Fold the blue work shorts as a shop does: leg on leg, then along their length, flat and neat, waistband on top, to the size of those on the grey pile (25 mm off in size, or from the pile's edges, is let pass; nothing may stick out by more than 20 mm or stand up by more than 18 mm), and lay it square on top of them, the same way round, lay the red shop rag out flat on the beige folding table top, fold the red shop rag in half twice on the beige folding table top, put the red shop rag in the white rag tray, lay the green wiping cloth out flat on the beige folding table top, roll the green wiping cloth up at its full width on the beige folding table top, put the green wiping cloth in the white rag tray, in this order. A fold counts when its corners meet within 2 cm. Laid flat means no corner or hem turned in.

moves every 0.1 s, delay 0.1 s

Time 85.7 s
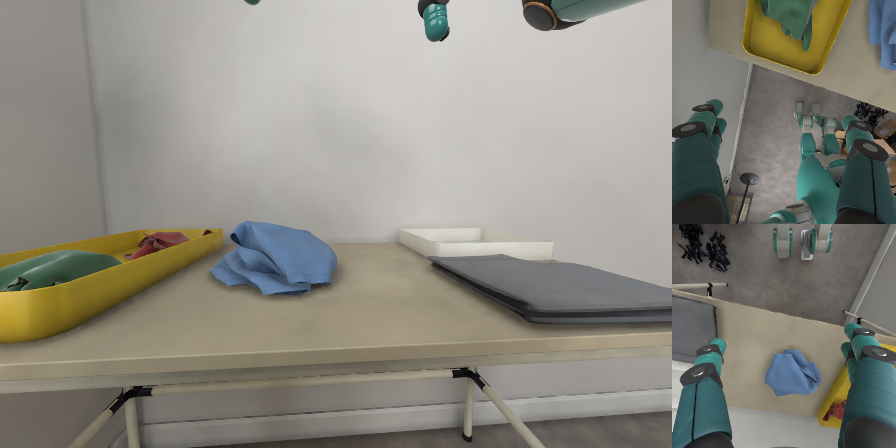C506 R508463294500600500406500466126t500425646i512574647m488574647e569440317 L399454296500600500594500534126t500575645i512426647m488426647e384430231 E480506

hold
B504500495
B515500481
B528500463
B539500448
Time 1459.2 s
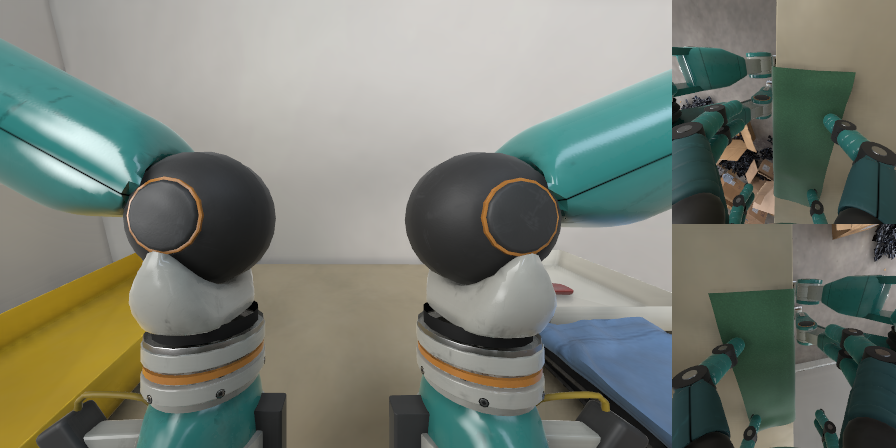C514 R519560263500597474500474403090t500446646i512553647m488553647e587475281 L482560264500597474502526597090t500553645i512447646m488447647e415470285 E500514

L499503502
R501502502
hold
Rt500497500 L500503501499499501500
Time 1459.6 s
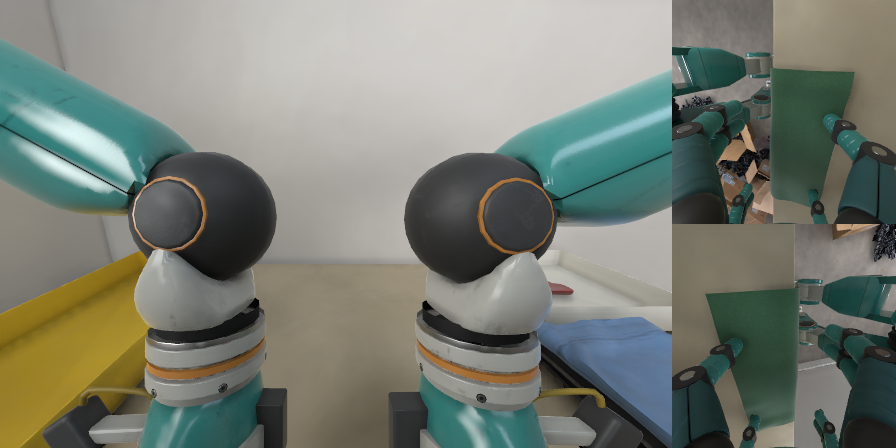C514 R519561264500597475500475403092t500444645i512553647m488553647e587475280 L482560264500597474502526597090t500554645i512447646m488447647e415470285 E500514

hold
Rt500498500 L499503500499500500500
hold
hold
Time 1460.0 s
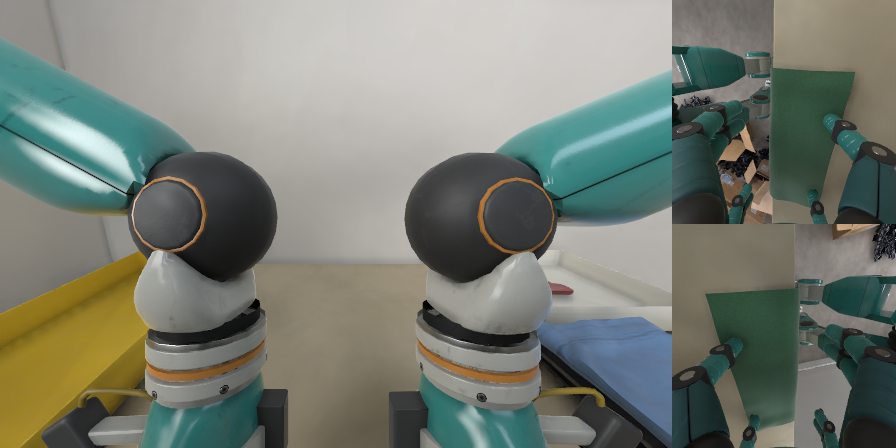C514 R519561264500597475500475403092t500444645i512553647m488553647e588475280 L482560264500597475502525597090t500554645i512447646m488447647e416470285 E500514

Rt500499500
hold
R500502502 L499503502
R500502505t500499501 L499503504
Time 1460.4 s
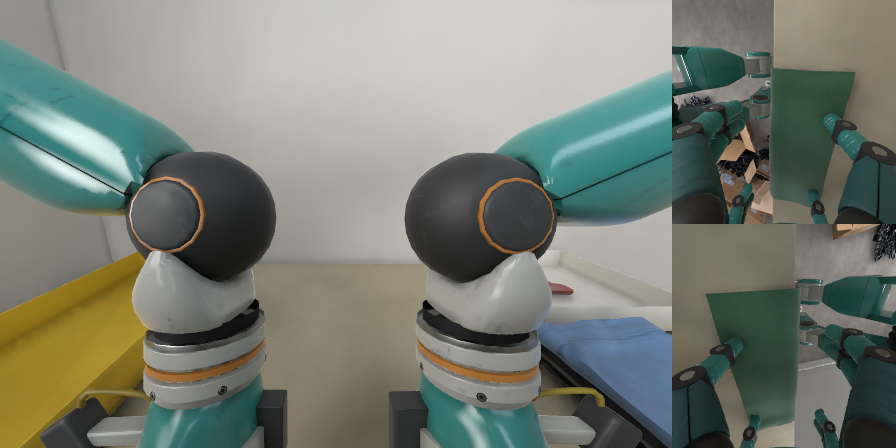C514 R519561264500597475500475403091t500445645i512553647m488553647e588475280 L482560264500597475502525597090t500554645i512447646m488447647e415470285 E500514

R500502507500500500500t500499501 L499503507
R500502510 L499503510
R501502513 L498504512500500500500
R501502513 L499504513t500503500
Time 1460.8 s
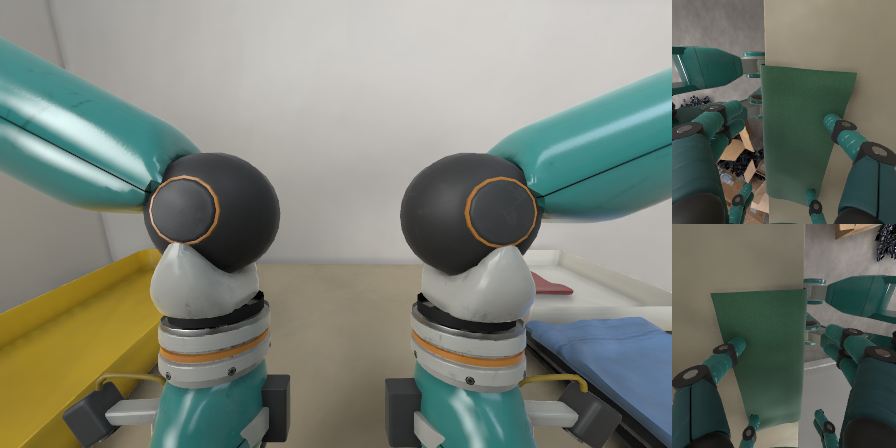C514 R521565272500597475501475403089t500447646i512553647m488553647e589479286 L484565272500597475501525597090t500554645i512447646m488447647e417474289 E500514

R500502513500501500500 L499503513
R500502514t500496499 L500503513499500501500e503499500
R500503514500500500500 L500503513
R500502513t500496499 L500503513
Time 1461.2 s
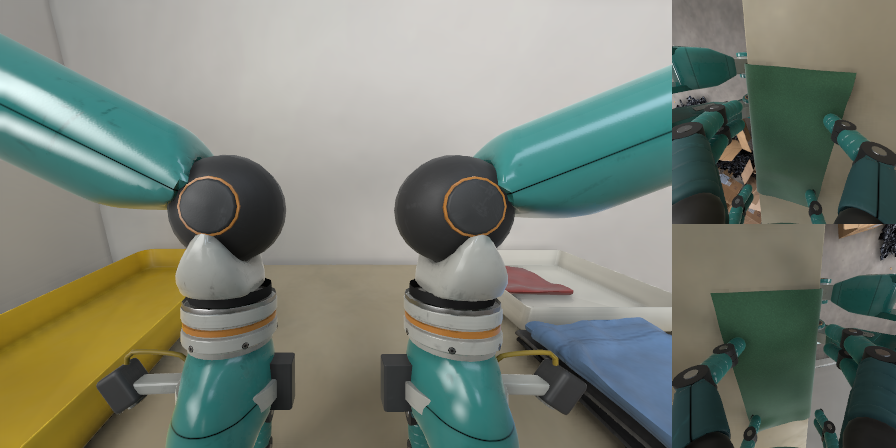C514 R519561272500597476500476403089t500447646i512553647m488553647e588475280 L482561273500597476502524597090t500554645i512447646m488447647e416469285 E500514

R500502512500500500500 L499503512
R500502513 L499503512500500500500
R499502513500500500500t500496500 L499503513
R499502513 L500503512
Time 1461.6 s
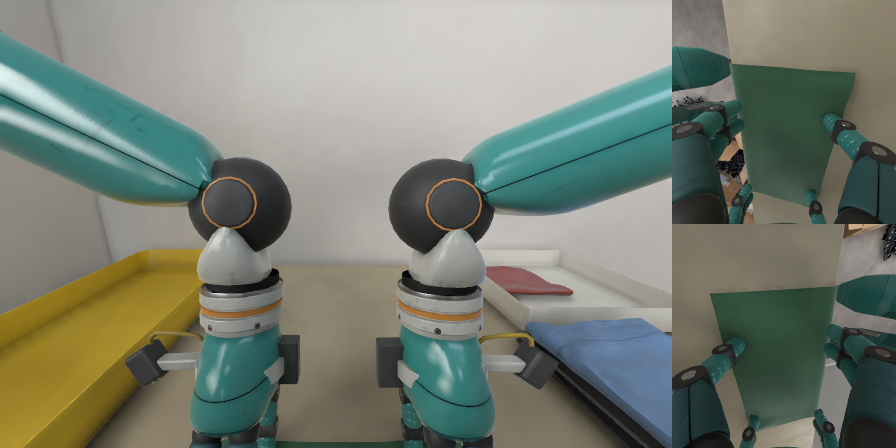C514 R519561277500597477500477403089t500446645i512553647m488553647e587475280 L482561278500597477502523597090t500554645i512447646m488447647e416470285 E500514

R499503513500500500500 L500503512
R500503514 L499503512500499500500
R500503513500500500500 L499503512t500504500
R500502511 L500502510
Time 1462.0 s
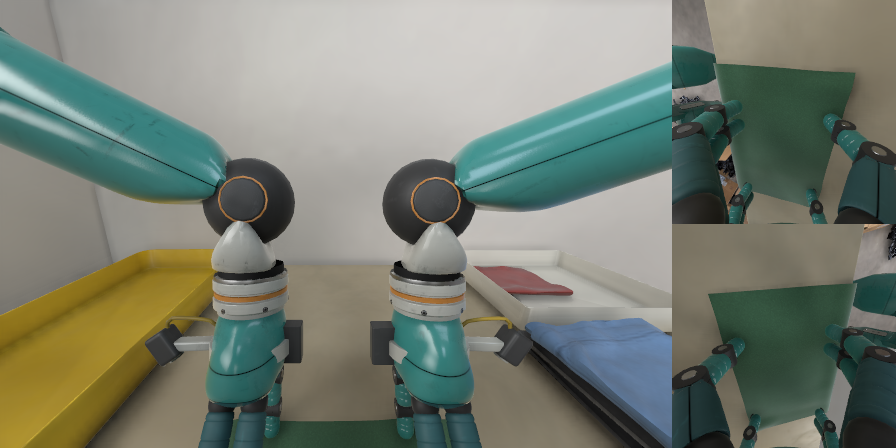C514 R520566288500598478501478402089t500447645i512553647m488553647e588480287 L484565288500598478501522598090t500554645i512447646m488447647e418474289 E500514

R501502508 L500502507
hold
L500503501
hold
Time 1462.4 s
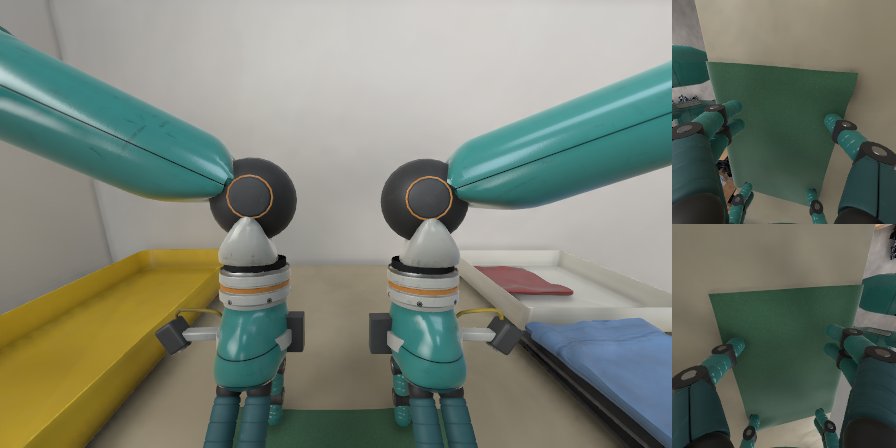C514 R519562285499598478500478402090t500446645i512553647m488553647e586476281 L482561285500598478501522598091t500555645i512447646m488447647e417470285 E500514

Lt500502500
hold
hold
hold
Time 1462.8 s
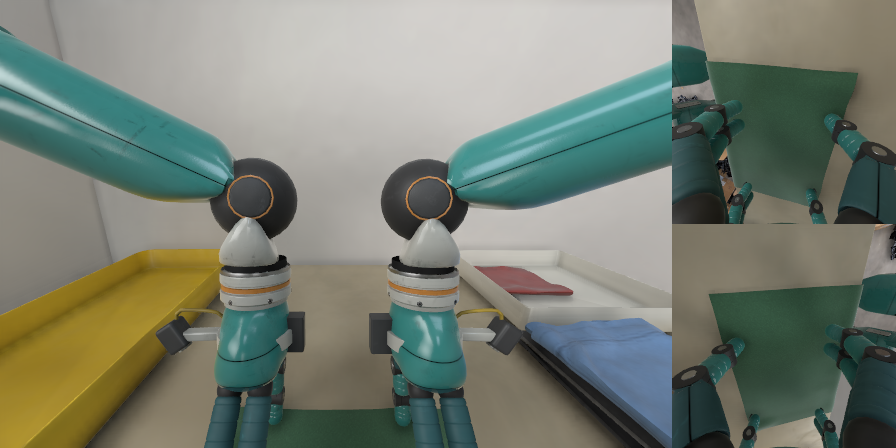C514 R519562285499598478500478402090t500446645i512553647m488553647e586476281 L482561286500598478501522598091t500555645i512447646m488447647e417470285 E500514

hold
Lt500501500
hold
R500502502 L500502501
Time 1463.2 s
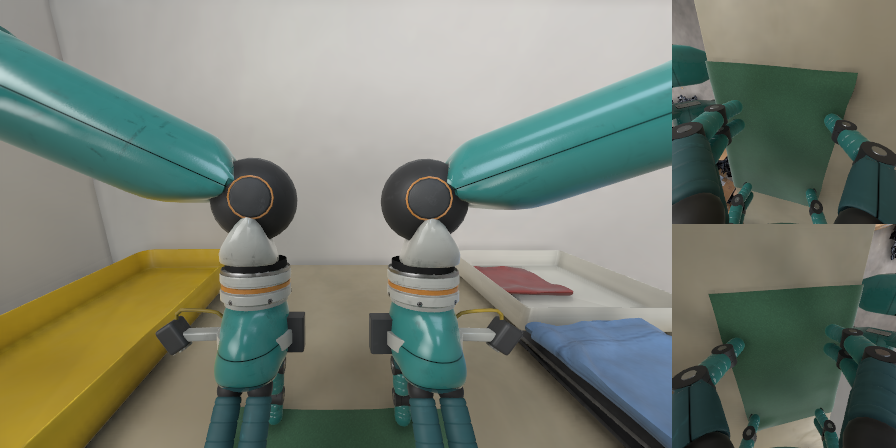C514 R519562285499598478500478402090t500446645i512553647m488553647e586476281 L482561286500598478501522598091t500555645i512447646m488447647e417470285 E500514

R500502505 L500502504
R501503509 L500503509
R501503513500500500500 L499503513500500500500e504500502
R500503515e495499502 L499503514
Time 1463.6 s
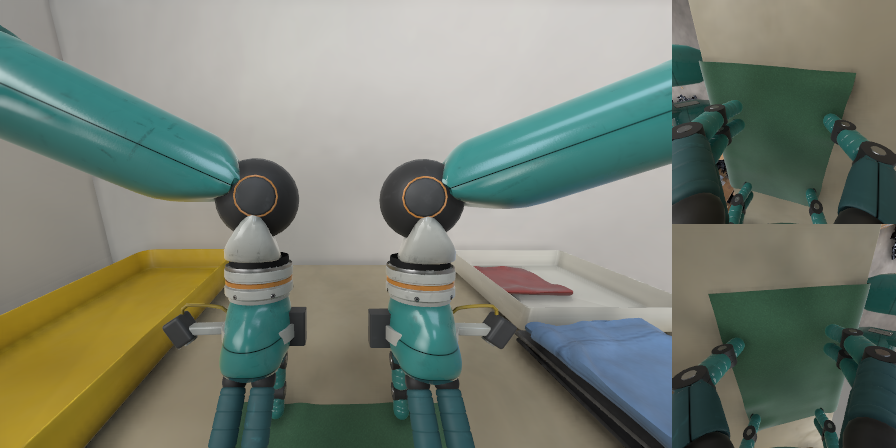C514 R521566293500598478501478402090t500446645i512553647m488553647e587480287 L484565293500598478500522598090t500553645i512447646m488447647e419475289 E500514

R500503516 L500503515
R500503516500500500500 L500502516
R499503515 L499503515500500500500
R499503515 L499503515
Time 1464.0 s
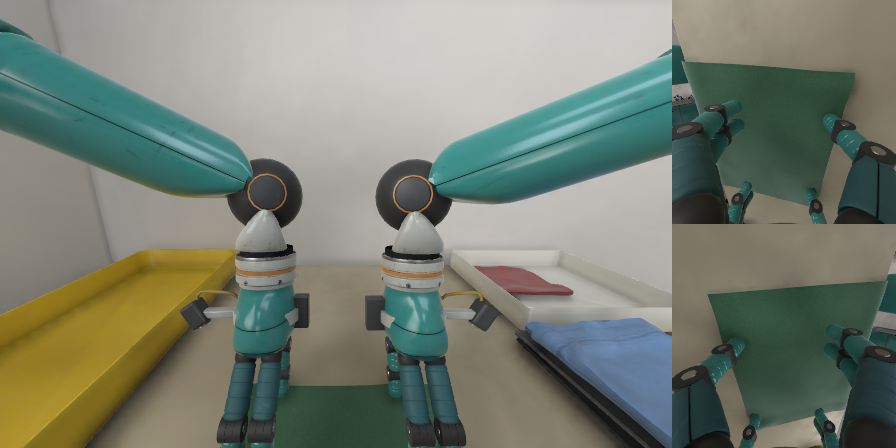C514 R519562294499598480500480402090t500446645i512553647m488553647e584475282 L483561295500598479501521598090t500553645i512447646m488447647e419470285 E500514

R500503516500500500500 L499503516
R500502516 L499503515
R500502515 L500503514500500501500
R500502516 L500503514t500503500
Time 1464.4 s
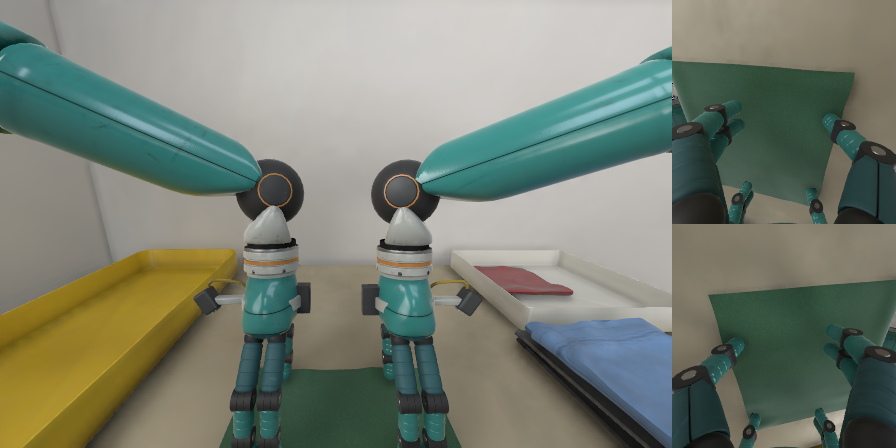C514 R519562300499598481500481402090t500445645i512553647m488553647e582476282 L482562301500598480502520598089t500553646i512447646m488447647e420472286 E500514

R500502516500500500500 L500503515
R500502516 L500503515500500500500t500503500
R499502515 L499504515
R499502515500500500500 L499504515t500503500
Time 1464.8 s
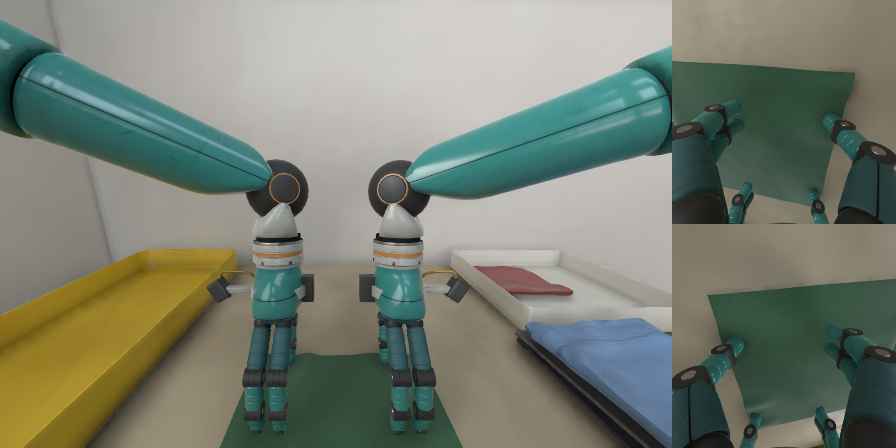C514 R519562307499598481500481402091t500445645i512553647m488553647e579477283 L483562307500598482502518598090t500553646i512447646m488447647e423473286 E500514

R500503515 L499503515t500504500e508502502
R501502516501500500500t500498500 L500503515500500500500
R501502516 L500503515
R501502515e491500502 L499503514
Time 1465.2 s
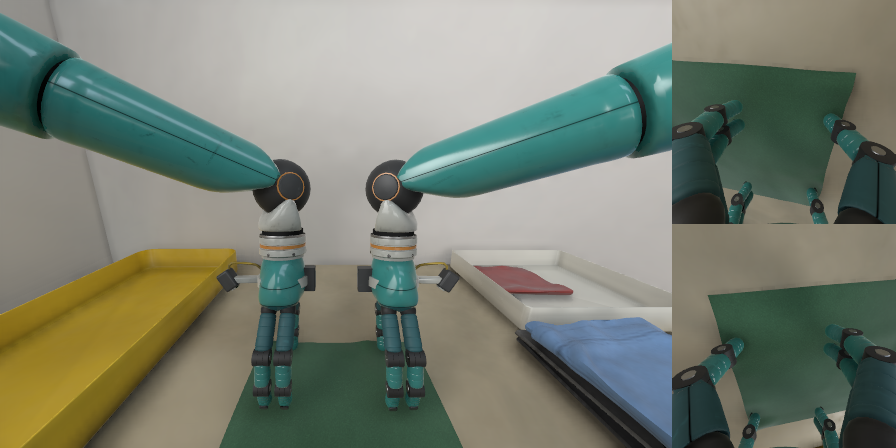C514 R520566318500599483501483401091t500445645i512553647m488553647e578482289 L484566318500599483501517599090t500554646i512447646m488447647e427477291 E500514

R500502512 L499503511
R500502509t500498500 L500504508
hold
L499504501499500500500
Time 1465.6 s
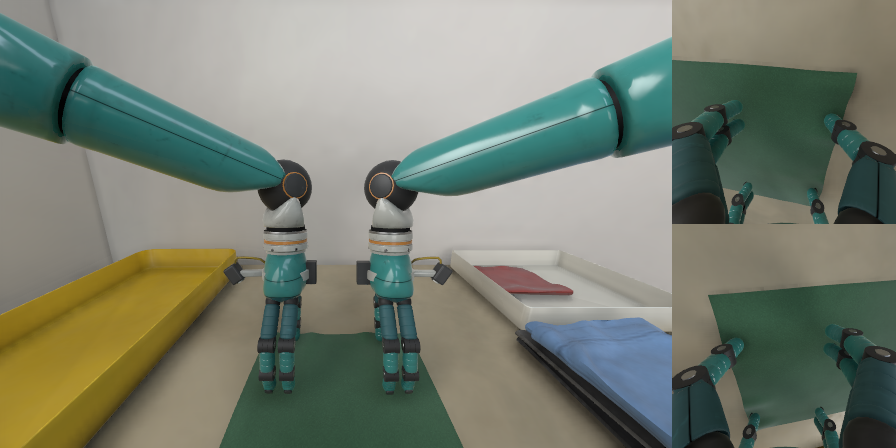C514 R520566323500599483501483401091t500445645i512553647m488553647e576482290 L485566323500599483501517599091t500555646i512447646m488447647e429479291 E500514

R500502501t500499500 Lt500502500
hold
hold
hold
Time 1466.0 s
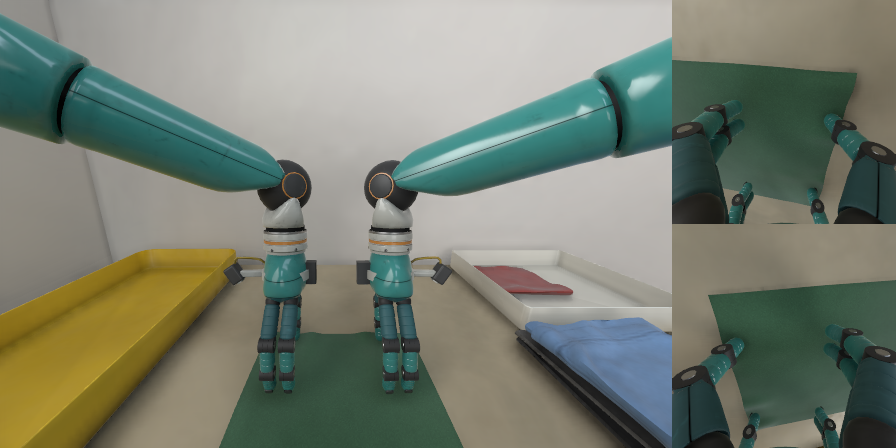C514 R520566323500599483501483401090t500446645i512553647m488553647e575482290 L484566323500599484501516599091t500555646i512447646m488447647e429479291 E500514

hold
hold
Rt500499500
hold
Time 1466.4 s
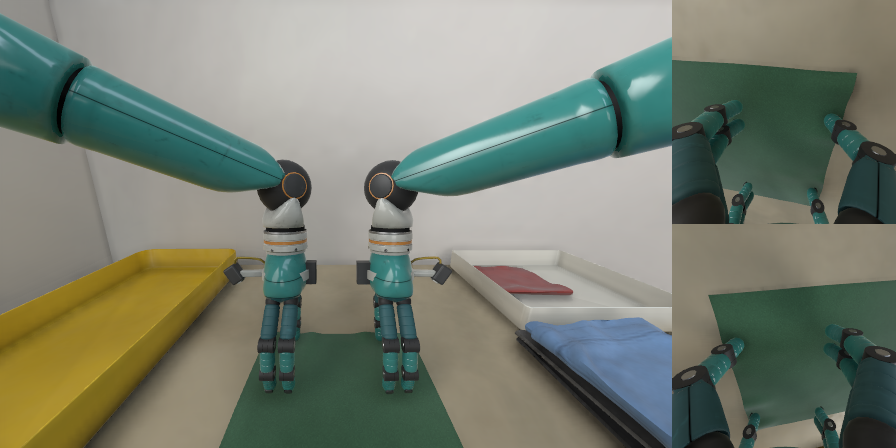C514 R520566323500599483501483401090t500446645i512553647m488553647e575482290 L484566323500599484501516599091t500555646i512447646m488447647e429479291 E500514

hold
Lt500501500
hold
Rt500499500
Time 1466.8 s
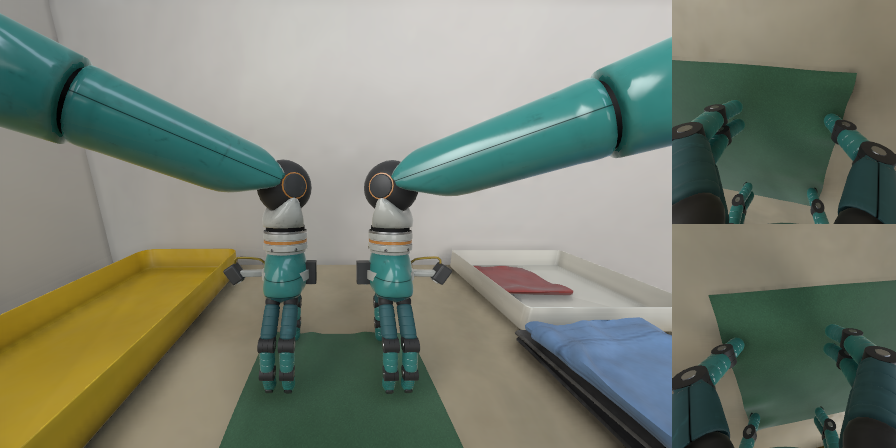C514 R520566323500599483501483401090t500446645i512553647m488553647e575482290 L484566323500599484501516599091t500554646i512447646m488447647e429479291 E500514

L499503500
hold
hold
hold
